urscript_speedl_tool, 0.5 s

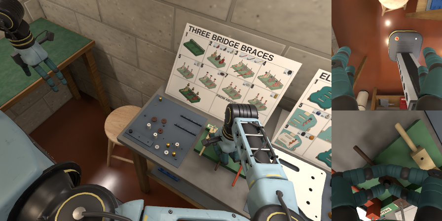R 208 664 307, 0 100 0, -30 0 95, 0, tips 19 -5 107, 19 5 107, -19 10 109, -19 -10 109. L -392 506 500, 0 100 0, 86 0 -52, 112, tips 19 66 131, 19 -66 131, -19 -66 131, -19 66 131. Base. Camera 1553, 2 81 59, 100 -2 0

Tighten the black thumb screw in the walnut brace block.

speedl(in_tool([-0.001, 0.001, 0.000, 0.00, 0.00, 0.10]), a=5) # right
rq_move(255) # right
set_thumb([0.000, -0.011, 0.005]) # right
set_index([0.000, 0.013, 0.007]) # right
set_middle([0.000, 0.012, 0.008]) # right
set_ring([0.000, -0.012, 0.008]) # right
speedl(in_tool([0.000, 0.000, 0.000, 0.00, 0.00, 0.00]), a=5) # left
rq_move(0) # left
set_thumb([0.000, 0.000, 0.000]) # left
set_index([0.000, 0.000, 0.000]) # left
set_middle([0.000, 0.000, 0.000]) # left
set_ring([0.000, 0.000, 0.000]) # left
set_base([0.000, 0.000, 0.000])
